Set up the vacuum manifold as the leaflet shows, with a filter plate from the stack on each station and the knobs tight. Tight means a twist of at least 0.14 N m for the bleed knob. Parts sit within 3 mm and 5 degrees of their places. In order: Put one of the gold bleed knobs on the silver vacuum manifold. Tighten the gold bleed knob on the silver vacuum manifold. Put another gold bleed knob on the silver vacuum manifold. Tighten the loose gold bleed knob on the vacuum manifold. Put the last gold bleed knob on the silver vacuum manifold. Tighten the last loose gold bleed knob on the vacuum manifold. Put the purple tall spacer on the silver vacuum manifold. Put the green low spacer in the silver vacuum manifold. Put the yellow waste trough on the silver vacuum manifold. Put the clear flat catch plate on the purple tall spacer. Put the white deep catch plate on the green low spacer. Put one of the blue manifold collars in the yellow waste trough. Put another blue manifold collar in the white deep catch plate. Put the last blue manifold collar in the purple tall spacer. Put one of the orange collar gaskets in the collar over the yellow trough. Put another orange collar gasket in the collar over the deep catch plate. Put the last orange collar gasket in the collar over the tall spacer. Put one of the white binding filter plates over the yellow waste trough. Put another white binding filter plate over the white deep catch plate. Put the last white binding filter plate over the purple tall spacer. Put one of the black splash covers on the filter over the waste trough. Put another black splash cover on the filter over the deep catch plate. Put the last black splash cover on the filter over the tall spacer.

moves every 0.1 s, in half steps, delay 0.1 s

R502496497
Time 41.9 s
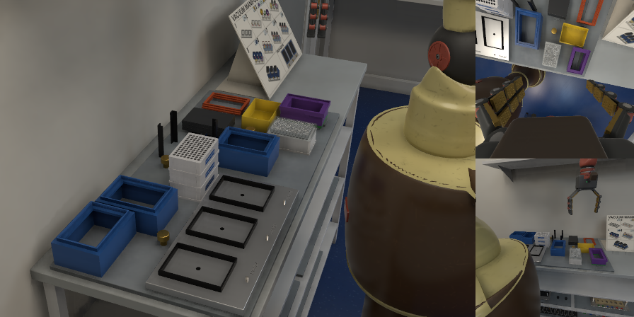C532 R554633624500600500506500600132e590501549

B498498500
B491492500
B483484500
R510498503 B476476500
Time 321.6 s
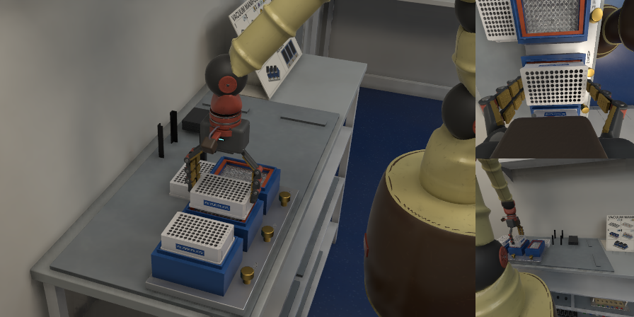C532 R497689518500600501595501470123e575547522

R499508506
R501510505
R502508504
R502504501
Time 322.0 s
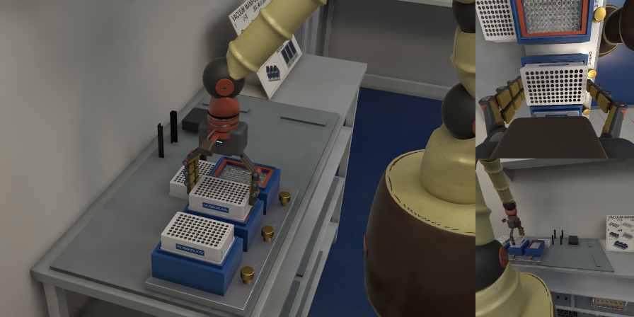C532 R497691519501600500595500470123e573548523

hold
R502498501
hold
hold
R501498503500500500515
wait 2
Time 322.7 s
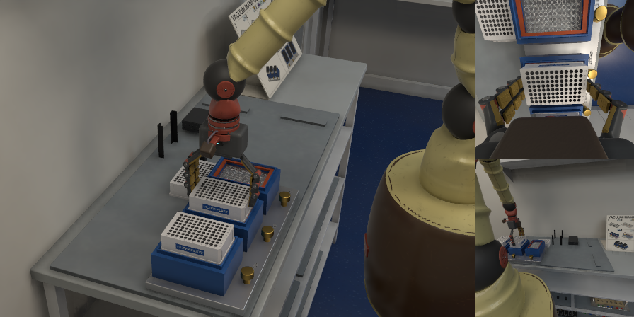C532 R496692518500600501595500470123e573549522

hold
hold
R503496502
hold
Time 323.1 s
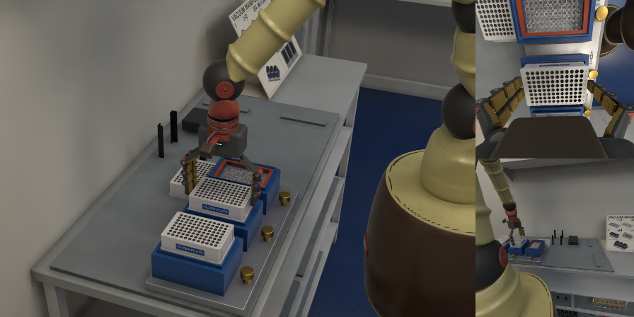C532 R496692519500600501595500470132e573549522

hold
hold
R502488501
R501476503
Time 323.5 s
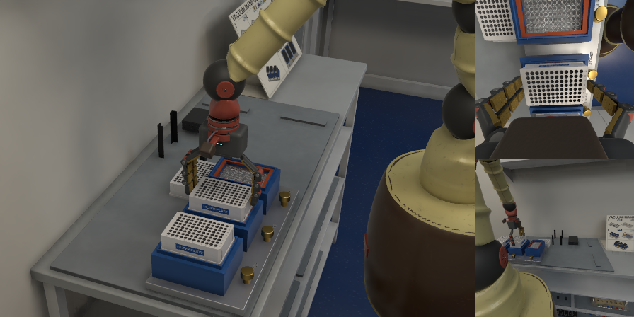C532 R496691519500600501595500470132e573549522

R499458509499494502500
R499450518500486500500
R494454529498476499500
R488470539498464499500
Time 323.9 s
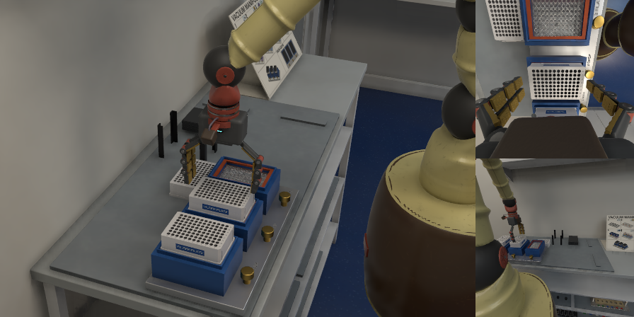C532 R496683521500600500598500478132e577545524

R483492553500452500500
R479508567500440500500
R478516580500430500500
R477520589500420500500
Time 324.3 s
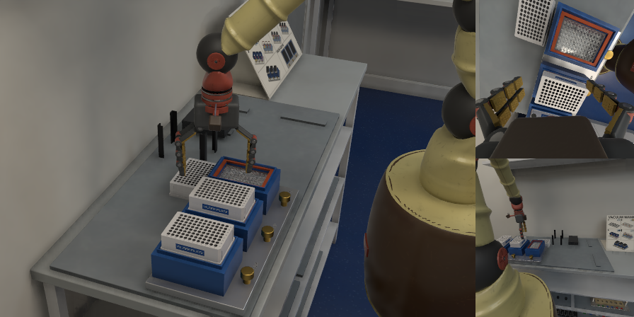C532 R491684533500600499598500519132e573547529

R477520593502414501500
R475522592502414501500
R474522587501418503500
R476526579501424503500
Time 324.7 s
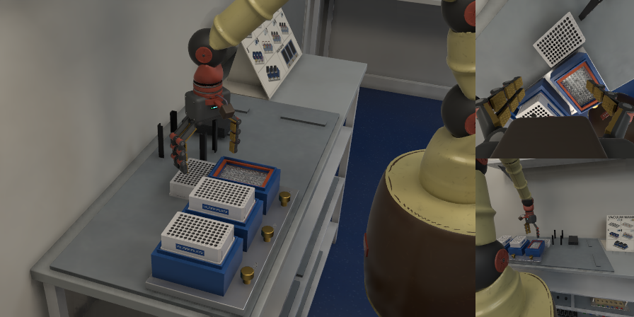C532 R486689551500600499571500571132e567552537

R479540567502436501500
R482554554502448501500
R487564541502460501500
R490562532501470503500
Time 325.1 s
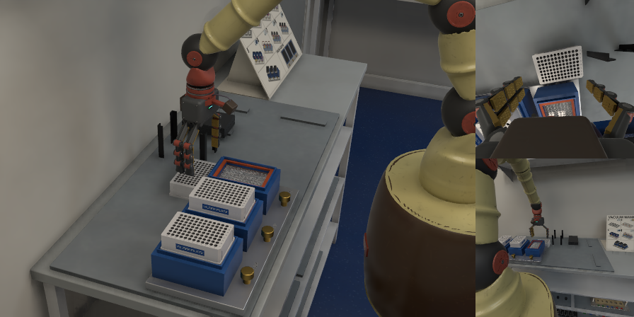C532 R482699562501600499538501593132e559560544

R498548520502484501500
R499528509502494501500
R501510503
R500500500501500503500
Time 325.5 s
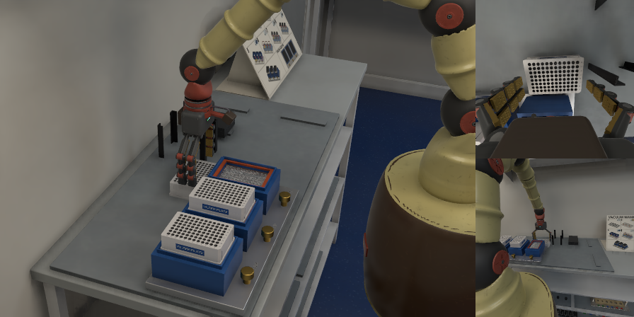C532 R481707565501600499531501595132e555564546

hold
hold
hold
R501502498502500501500
R499508497
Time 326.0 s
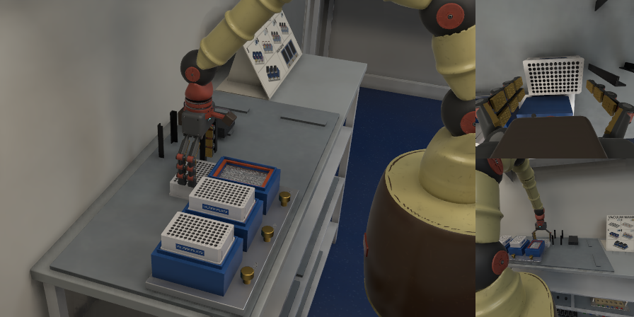C532 R481707565500600499531501595132e555564546

R501516498
R500522500
R503520499
R503512499
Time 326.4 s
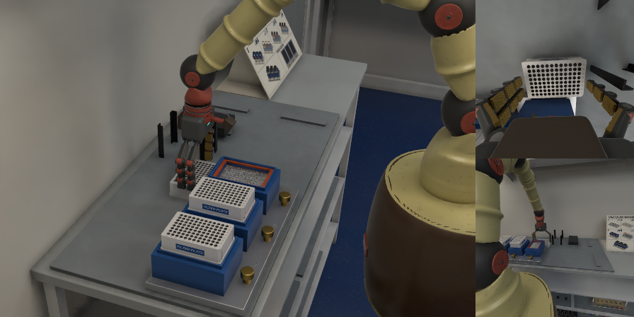C532 R481711565500600500531500595132e553567546

R503502499
hold
hold
R502496501500500500484
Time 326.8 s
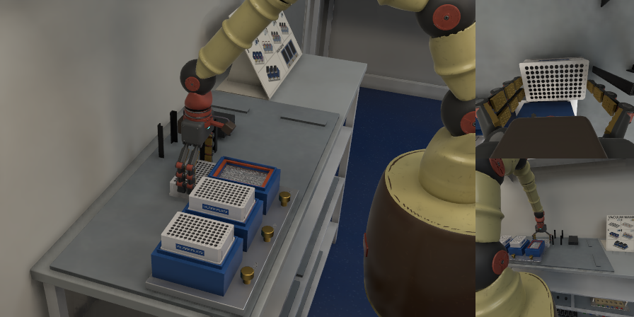C532 R481712565500600500531500595132e553567546

hold
hold
R503498499
hold
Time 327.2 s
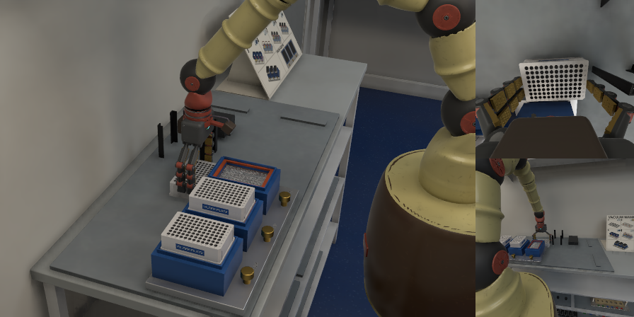C532 R481712565500600500531500595128e553567546

hold
hold
hold
hold
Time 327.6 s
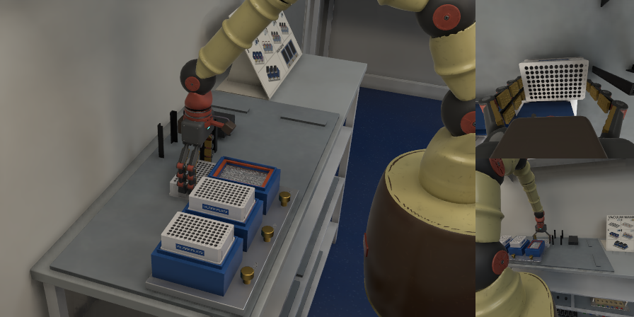C532 R481712565500600500531500595123e553567546

R503498499500500500504
R503492499
R502484501
R500466500
R501448498
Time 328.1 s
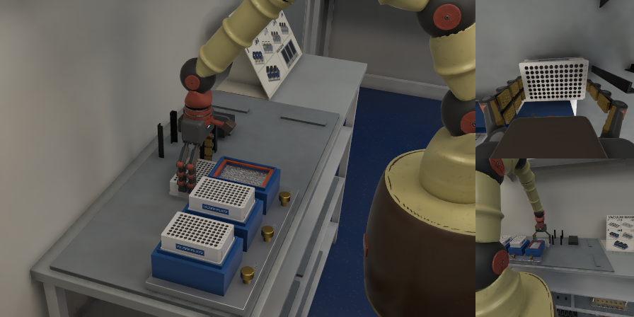C532 R481710565500600500531500595123e554565546

R501440498
R503448499
R502460501
R502472501
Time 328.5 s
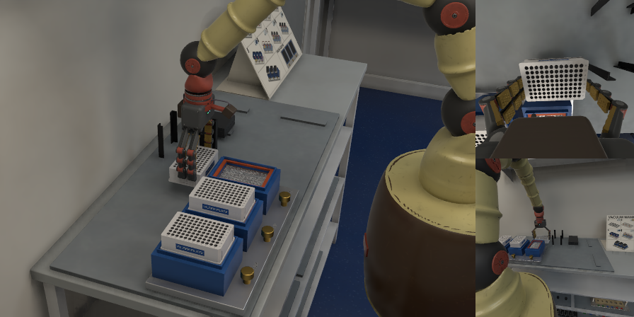C532 R481700565500600500531500595123e558560545

R500480500
hold
R503494499
hold
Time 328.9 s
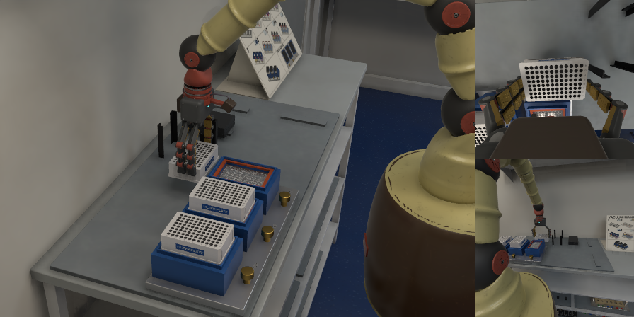C532 R481698565500600500531500595123e559559545

hold
R503482499
R505466499502502501500
R510440494502510501500
R516428489500520500500
